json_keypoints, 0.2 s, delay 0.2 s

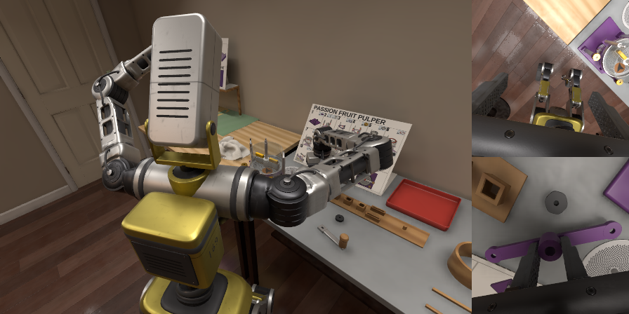R 523 -300 47, 0 0 -100, -28 96 0, 29. L 376 150 437, 0 0 -100, 0 -100 0, 110. Base. Camera -339 -269 704, 78 31 -54, 31 -95 -10
{"right": {"points": [523.0, -299.6, 167.2, 529.7, -323.2, 47.2, 516.2, -276.0, 47.2]}, "left": {"points": [375.8, 149.6, 556.8, 376.0, 84.6, 436.9, 375.8, 214.6, 436.8]}, "base": [0.0, 0.0, 0.000]}

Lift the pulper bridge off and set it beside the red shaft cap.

{"right": {"points": [523.5, -300.5, 142.2, 526.1, -310.3, 22.2, 520.7, -290.8, 22.2]}, "left": {"points": [375.5, 149.7, 557.0, 375.6, 84.6, 437.0, 375.4, 214.6, 437.0]}}
